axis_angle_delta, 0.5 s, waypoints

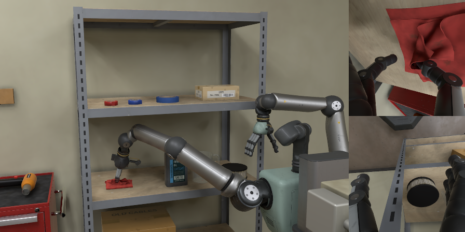R 303 36 189, 0 0 -100, 0 100 0, 126, tips 0 -75 145, 23 74 147, 0 74 147, -23 74 147. L 606 695 32, 41 13 -90, -87 34 -35, 31, tips 0 24 145, 23 -99 132, 0 -24 147, -23 -101 131. Camera -1202 902 623, 95 -27 -15, -27 -96 -1

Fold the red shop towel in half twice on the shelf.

right position: 0.0 0.0 0.0; rotation: 0.72 -0.69 -0.02 0.1
left position: 0.5 -0.1 0.1; gripper: 3.1; thumb: 0.0 0.1 0.0; index: 0.0 -0.2 -0.2; middle: 0.0 0.1 0.0; ring: 0.0 -0.3 -0.3
